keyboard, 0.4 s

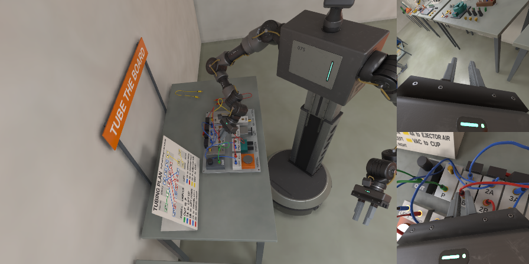R -69 1137 864, -58 76 -29, -44 0 90, 11. L 441 997 300, -49 45 -75, -47 59 66, 28. Base. Camera 2083, -14 77 62, 98 18 0

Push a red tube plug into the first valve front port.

R> a2 f7 x11
